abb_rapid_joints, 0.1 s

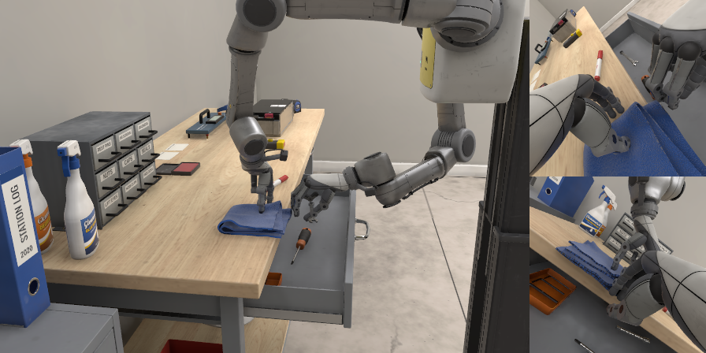R joints -13 5 -54 96 -71 -46 75, 424 35 161, 50 6 -86, 86 9 50, 14, tips 16 36 134, 26 66 135, 7 66 136, -11 44 71. L joints 97 20 -137 85 -147 -13 -119, 530 35 182, 0 7 -100, -2 100 7, 41, tips 14 -22 134, 26 -79 136, 7 -80 136, -11 -44 71. Torso joints 924. Camera 282 1288 688, 18 -93 -32, -98 -18 -3
T_ROB_R: MoveAbsJ [-13.1,4.8,-54.3,96.1,-70.8,-46.3,75.3], vmax, fine, tool0;
T_ROB_R: g_MoveTo 13.8;
T_ROB_R: Set_thumb [16.1,35.7,134.5];
T_ROB_R: Set_index [25.6,65.6,135.4];
T_ROB_R: Set_middle [6.6,65.9,135.5];
T_ROB_R: Set_ring [-10.8,43.9,71.3];
T_ROB_L: MoveAbsJ [96.5,20.4,-136.7,85.1,-147.1,-12.8,-119.1], vmax, fine, tool0;
T_ROB_L: g_MoveTo 40.9;
T_ROB_L: Set_thumb [13.9,-22.1,134.4];
T_ROB_L: Set_index [25.7,-78.7,135.7];
T_ROB_L: Set_middle [6.6,-79.7,135.6];
T_ROB_L: Set_ring [-10.9,-43.8,71.4];
Set_torso [924.2];

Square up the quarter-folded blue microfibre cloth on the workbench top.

T_ROB_R: g_MoveTo 13.7;
T_ROB_R: Set_thumb [15.9,35.5,134.5];
T_ROB_R: Set_index [25.6,64.9,135.7];
T_ROB_R: Set_middle [7.2,66.0,135.7];
T_ROB_R: Set_ring [-10.8,44.1,71.4];
T_ROB_L: MoveAbsJ [96.5,20.7,-136.7,85.4,-147.1,-12.8,-119.3], vmax, fine, tool0;
T_ROB_L: g_MoveTo 32.5;
T_ROB_L: Set_thumb [14.9,-27.1,134.4];
T_ROB_L: Set_index [25.7,-72.7,135.7];
T_ROB_L: Set_middle [6.6,-74.6,135.6];
T_ROB_L: Set_ring [-10.8,-43.9,71.4];
